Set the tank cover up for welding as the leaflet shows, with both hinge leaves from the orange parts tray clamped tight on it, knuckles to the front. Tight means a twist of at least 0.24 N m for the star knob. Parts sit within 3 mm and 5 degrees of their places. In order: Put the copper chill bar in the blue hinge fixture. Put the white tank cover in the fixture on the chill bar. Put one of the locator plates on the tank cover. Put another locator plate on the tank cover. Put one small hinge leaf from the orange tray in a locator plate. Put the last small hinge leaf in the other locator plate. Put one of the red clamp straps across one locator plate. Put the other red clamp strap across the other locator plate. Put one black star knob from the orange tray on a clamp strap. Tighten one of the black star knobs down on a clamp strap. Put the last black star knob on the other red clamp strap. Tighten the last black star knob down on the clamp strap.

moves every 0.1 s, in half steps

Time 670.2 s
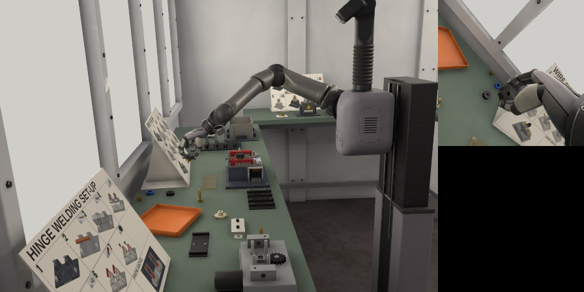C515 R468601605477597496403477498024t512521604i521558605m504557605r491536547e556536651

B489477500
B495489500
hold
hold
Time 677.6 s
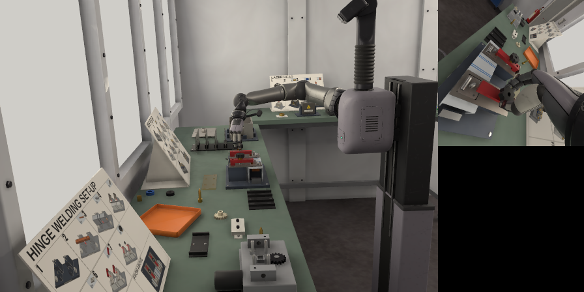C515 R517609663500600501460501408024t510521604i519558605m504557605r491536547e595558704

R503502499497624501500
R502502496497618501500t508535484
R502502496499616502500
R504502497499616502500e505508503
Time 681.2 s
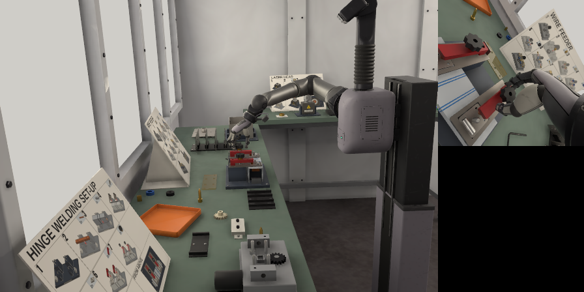C515 R518609663501600499404501471041t513513604i520566606m505566605r492534555e604553706

R498498499501394503500
R498496499501392503500
R499496497499386502500
R500496496499378502500
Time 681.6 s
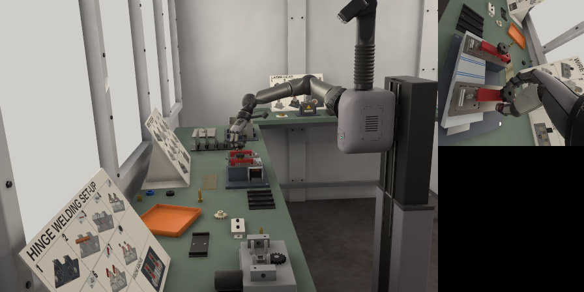C515 R517609664501600501435501424041t513513604i520566606m505566605r492534555e598552704

R498498495497372501500e408494460
R498498495497370501500t500504500i500495500m501496500
R500498496497372501500t500505500i500494500m501495500
R500496496497380501500i500494500m500495500
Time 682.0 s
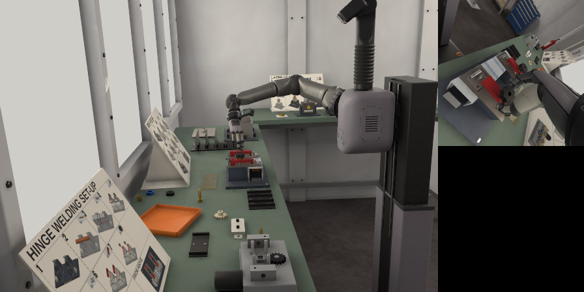C515 R517609664500600500515500401035t513515604i520562606m506563605r492534555e582551696

R503496495500418500500t500504500i500494500m500495500
R502498496t500504500i500493500m500495500
R503498499500490500500t500499500i500498499m500495500
R503498499500506500500t499501500i500497499m500499500
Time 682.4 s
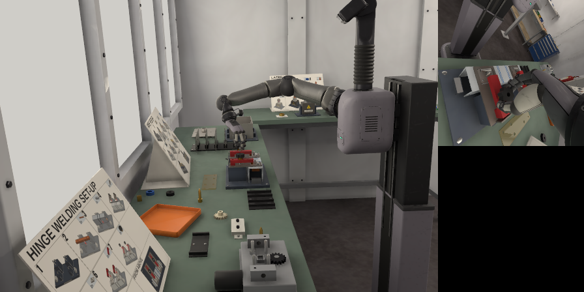C515 R517609663500600499548499412029t513517605i520558606m505558606r492534555e575551690

R503500499500526500500t501515496i499490497m500494497r500500499
R502500501502552501500t502530490i498484495m499488494r500500497
R502498501502586501500t504533488i498482494m499486494
R503498499500612500500t505533487i497481493m499485494e591506558
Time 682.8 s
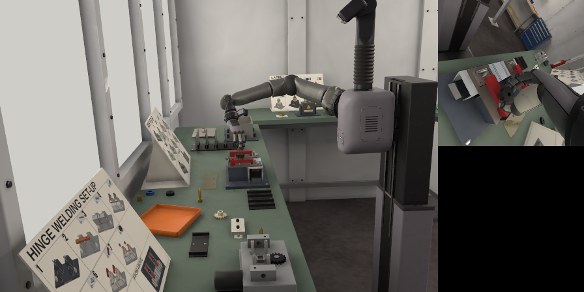C515 R517609663500600500523500403025t511520604i521557605m505557604r492534553e580551695

R503498499500630500500t506535485i497479492m500484493r500500498
R503498499500634500500r500500498
R503498499499628502500t508534485r500500498
R502498496496618503500m499483493r500500498e569500524
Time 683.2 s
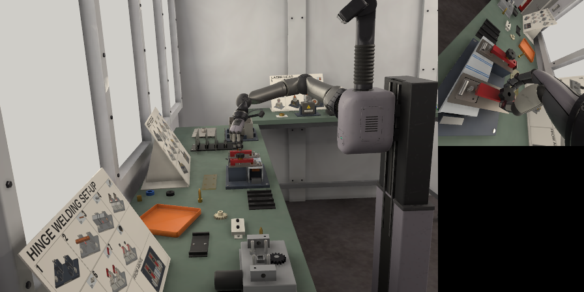C515 R517609663501600502448502415024t510521604i522556605m506558604r492534551e597552703

R502498496496610503500e551482511
R502498496499604502500t509534485r500501498
R505498496499600502500
R505498496500600500500
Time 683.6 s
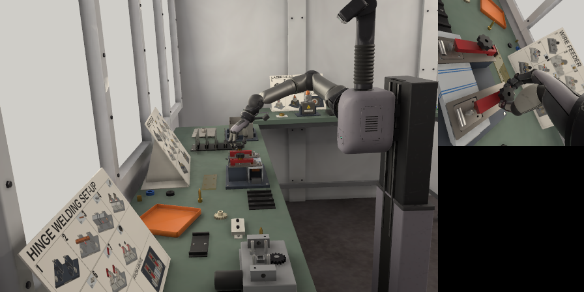C515 R517609664500600500410501456024t511520604i522556605m507558604r492534549e603547704

R503498495499602502500t509534485i495479492m498483493r500501499
R503498495499608502500
R502498496501618503500
R502498496502628501500
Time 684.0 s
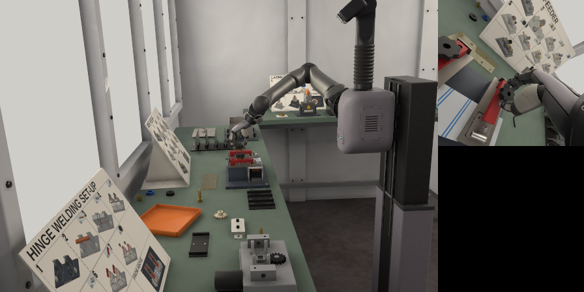C515 R517609664501600499404501526024t512520604i522557605m505557604r492535548e597538699

R502498496502634501500e403450423
R500498496502638501500t508535484r500501499
R500498496502638501500
R500498496502638501500e412494419
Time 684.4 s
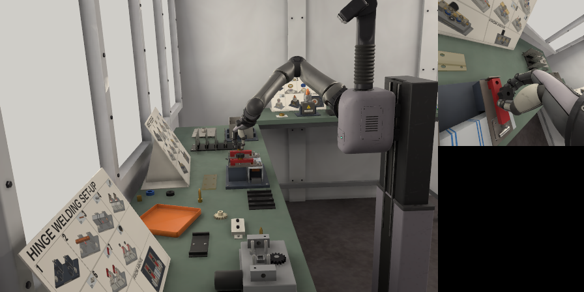C515 R517609664500600499453501588024t515519604i521557605m505556604r491536547e581530685

R498498495503638499500i496478492m499486494
R498498495503632499500e433522439
R498498495503592499500
R497498496500548500500
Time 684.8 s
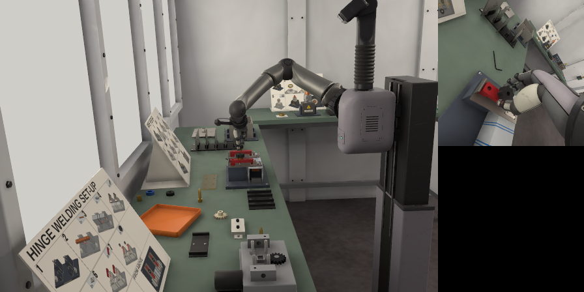C515 R517609663500600500527500596024t515520604i523557606m504555604r491536547e569532675

hold
Rt505535484i494477491
hold
Rt504527490i496482494m501490496
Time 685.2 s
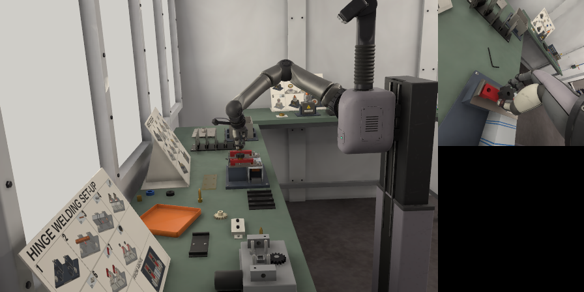C515 R517609663500600500533500594024t515520604i518558606m504555604r491536547e568533674

R499498497502498501500t501510498i501492498m501496499
R499498497502494501500t499499500i503500500m500501500
R497498496500480500500t499498500i502502500m500502500
R497498496500460500500t499497500i502503500m500503500
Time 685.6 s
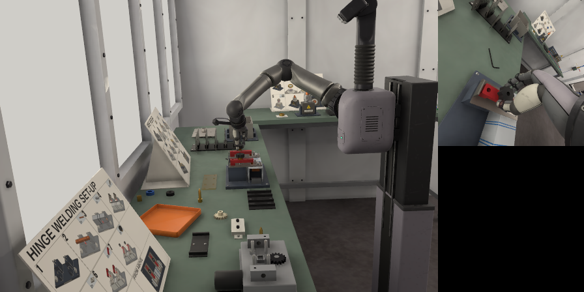C515 R517609663500600500530500596028t515518605i521559606m504557605r491536547e569532674

R499498497500426500500t500496500i502503500m500504500e532486529
R499498497500398500500t499494500i500508499m501509500r500499504
R501498498500380500500t498496500i499505499m501510500r500497505e564492562
R502498496500374500500t498498500i498503500m501505501r500498506
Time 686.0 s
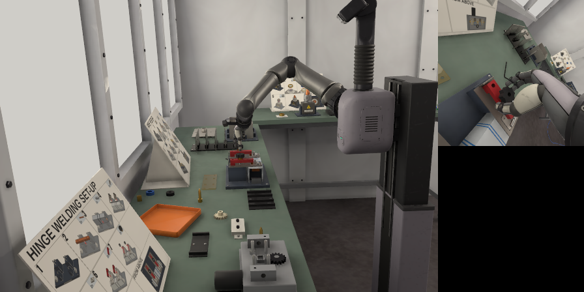C515 R517609663500600500476500597041t514512605i522566605m504566605r492535550e576530681

R504498497500374500500m501500500r500499504e583518581
R503498495500374500500t499501500r500500503
R502498496501374503500i499499500r500500502
R502500496501374503500
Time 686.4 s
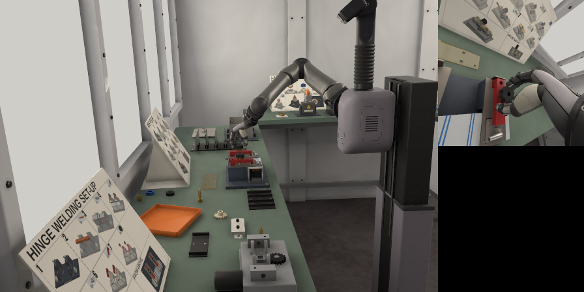C515 R517609663501600500415501553041t513513605i520566606m505566605r492534554e591534695

R502498496501382503500r500500501e578558558
R502498496500390500500
R499498497500396500500
R498498499501400503500e521548520
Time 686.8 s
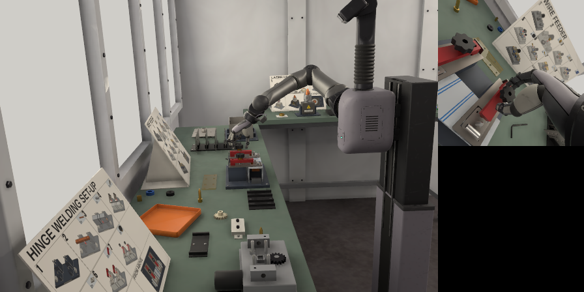C515 R518609663501600500401501487040t513513605i520566606m505566605r492534555e602542702

R498498499501404503500
R500498500501402503500
R500498500499398502500
R501498498499390502500
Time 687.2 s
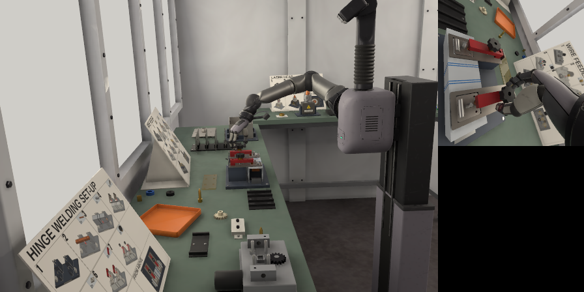C515 R517609663500600500420501440040t513513605i520566606m505566605r492534555e601549704

R500498496499382502500
R500498496499376502500
R498498495497372501500
R498498495497370501500t500505500i500494500m500496501
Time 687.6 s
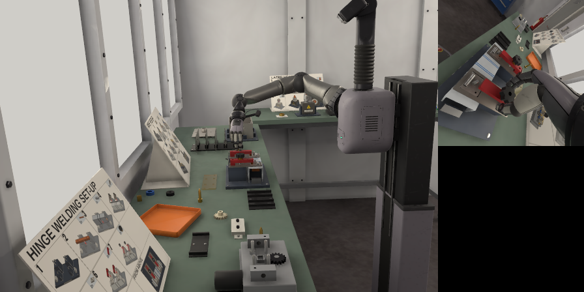C515 R517609664500600501487501401040t513513605i520566606m505566605r492534555e588549699

R498498495497372501500e403506436
R501498494500392500500t500505500i500494500m500495500
R502498496500434500500t500504500i500494500m500494500
R504498497500474500500t500504500i500494500m500494500
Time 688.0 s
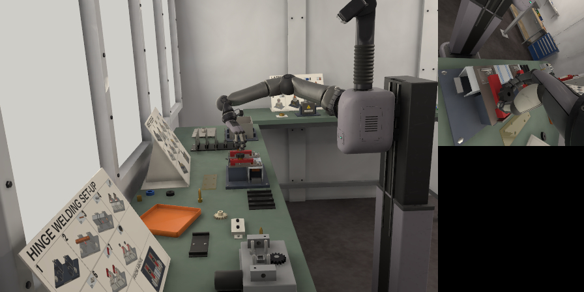C515 R517609663500600499550500413030t513517605i520559606m505560605r492534555e574550689

R504498500500498500500t500499500i500499500m500495500
R503498499500514500500t500506499i500495499m500498499
R502498501501536498500t502521494i499489496m500492496r500500498
R502498501503566499500t503534487i498482494m499485493
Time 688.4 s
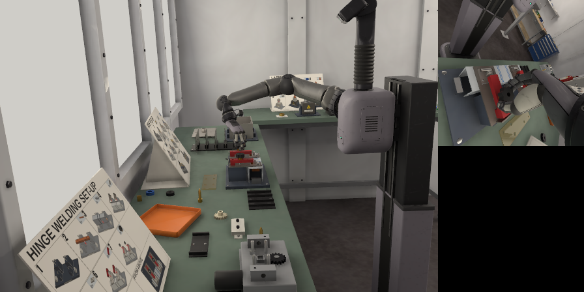C515 R517609663500600499548499412028t512517605i520558606m505558606r492534555e575549690

R503498499502598501500t505537484i497480493m499483493r500500497
R503498499502622501500t506536484i497479493m499482493e596506563
R503498499499634502500t507536484m500482492r500500498
R503498499499634502500t508535484i496479492r500500498
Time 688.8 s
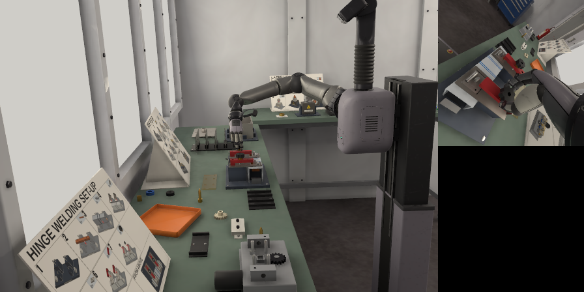C515 R517609663500600501491501400024t510521604i522557606m505557605r492534552e589549700

R504498497499626502500t509535484r500500498
R504498497497616501500
R502498496496604503500t509535484r500500498e543468505
R503498495499596502500
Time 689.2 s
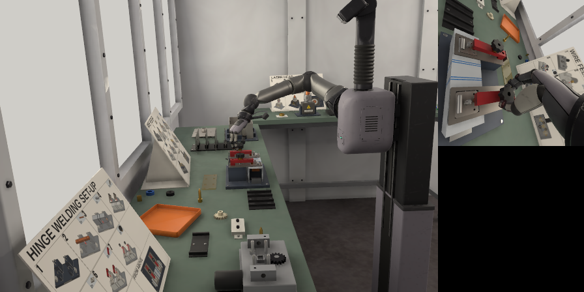C515 R517610663501600500421501439024t511520604i520557606m506557605r492534550e601548704

R503498495499590502500
R505498496499588502500t509536484m498482492r500501498
R505498496499588502500
R505498496500588500500
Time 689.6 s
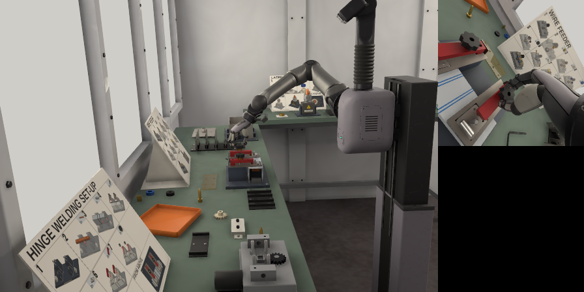C515 R517610664500600500401500488024t512520604i520558606m505557605r492535548e600535699

R503498495500600500500
R503498495500616500500i498478492r500501499
R500498496501630503500e417466435
R501498494502636501500
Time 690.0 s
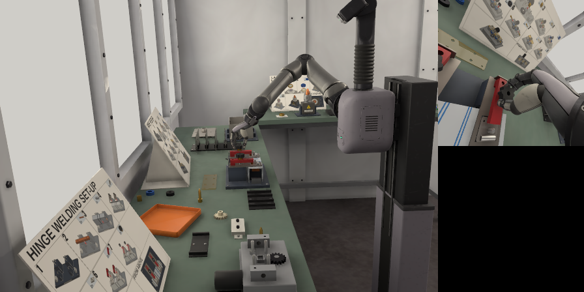C515 R517610664501600499415501552024t514520604i521558606m505556605r492536547e591528691

R500498496502638501500
R498498495502638501500e411494416
R498498495502638501500
R498498495502638501500t505536483m499485493e427522433
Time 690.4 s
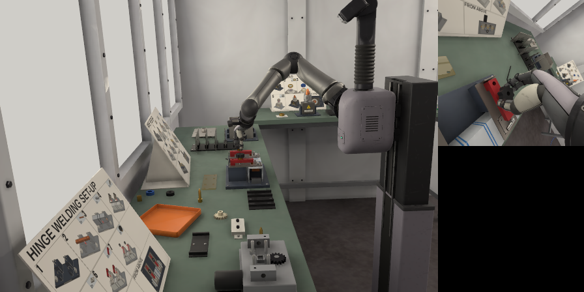C515 R517610664500600499471501596024t514520604i522557606m505556605r492536546e575526677

R498498495503610499500
R497498496501564498500
R499496497500526500500
hold
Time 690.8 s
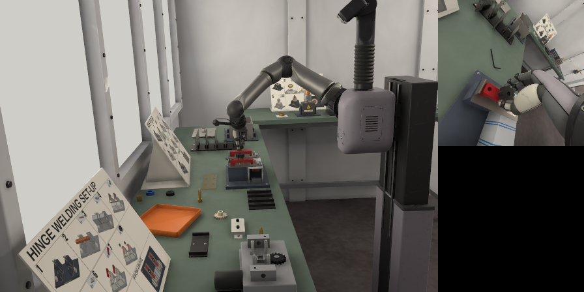C515 R517610663500600500528500596024t513521604i522557606m504556605r492536546e569529671

Ri495477491
Rt506535485i496478492
Rt503518495i499489497m501493497
R499498497500496500500t499500500i502500500m501500500
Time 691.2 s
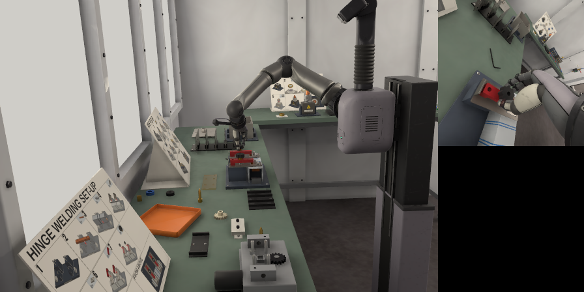C515 R517610663500600500529500596024t514520604i521558606m504556605r492536546e569529671

R499498497500486500500t499499500i500501500m500502500
R499498497500470500500t499498500i500503500m499503500
R499498497502440501500t500497500i500503500m499503500e526488523
R501498498502410501500t500492499i500507499m500509500r500499503
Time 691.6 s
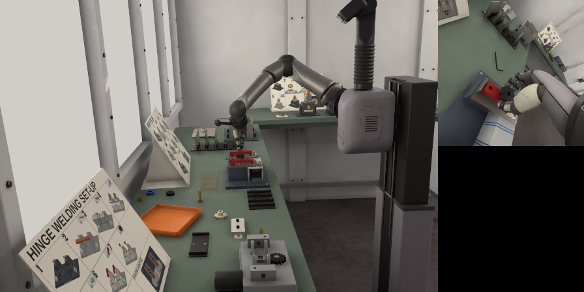C515 R517610663500600500513500599031t513517605i521561606m503560605r492536546e571528672

R501498498500386500500t500494500i499506500m501509500r500499504e560486557
R502498496500376500500t500497500i499503500m502505500r500500505
R502498496500374500500m502500500r500499505e580506579
R502498496500374500500t500501500r500499504
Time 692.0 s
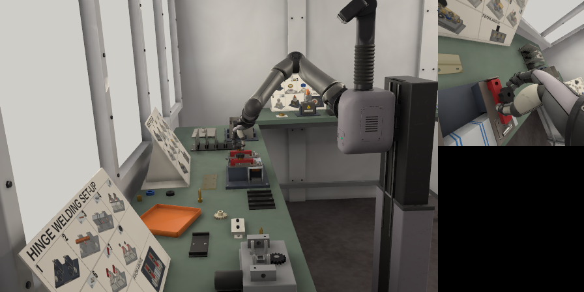C515 R517609663500600500445500583042t513512605i521566606m505567605r492535552e582526683

R502498496500372500500r500499504
R505498496500372500500
R503498495499382502500
R502500496499396502500
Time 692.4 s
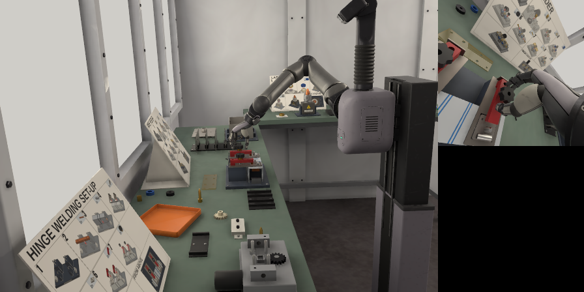C515 R517609663501600500402501522041t513513604i521566606m505566605r492534555e596531695

R499500497501408503500
R498498499501414503500e525534525
R498496499501416503500e520572538
R498498499499416502500
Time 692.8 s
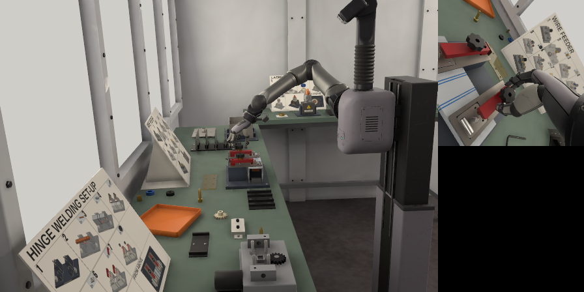C515 R517610663500600500403500475041t513513604i521566606m505566605r492534556e602538701

R502500501500410500500
R502500501500402500500
R501498498499392502500
R500496496499382502500
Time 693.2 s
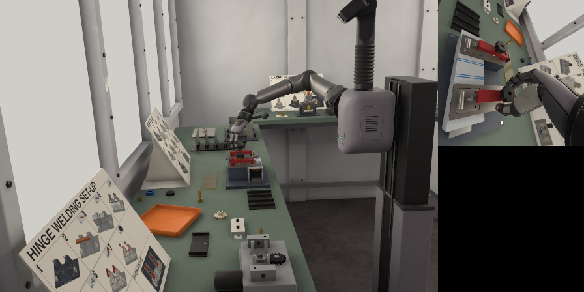C515 R517610664501600500437501423041t513513604i521566606m505566605r492534556e599548703

R500496496499376502500
R498498495499372502500
R498498495497372501500t500505500i499494500m500495500
R500498496497372501500
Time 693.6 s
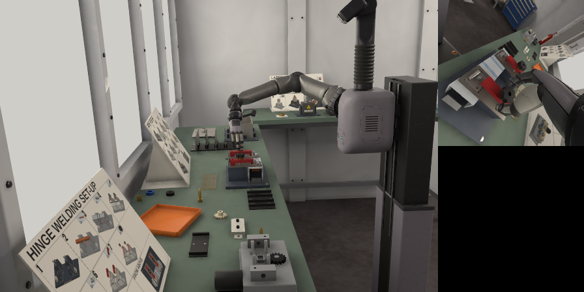C515 R517610664500600501498501400041t513513604i520566606m505566605r492534556e583548696

R502498496497384501500t500505500i500493500m500495500
R502498496500426500500t500504500i500493500m500495500
Rt500504500i500493499m500495500
R503498499502494501500t500499500i500499499m500495500
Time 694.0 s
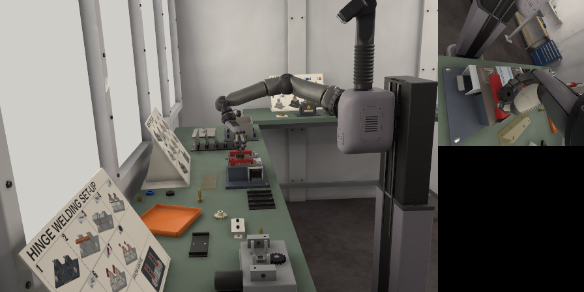C515 R517609663500600499555499417029t513517605i520558606m505559605r492534556e573549688

R503498499500510500500t500510498i499493498m500496499r500500499
R502498501500532500500t502525492i498486496m500491496r500500497
R502498501500558500500t504537485i497480494m499485493e542502536
R503498499502592501500t505536484i497480493m499484492
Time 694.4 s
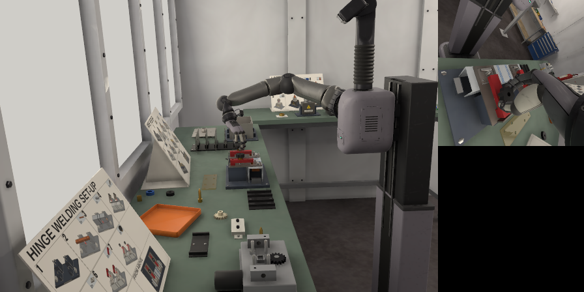C515 R517610663500600500541500409025t512520604i520557606m505558605r492534553e576549691

R503498499500616500500t506536484i497478492m499483492r500500498
R503498499500632500500r500500498
R503498499498636499500m500483493r500500498e603506553
R503498499499630502500r500500498
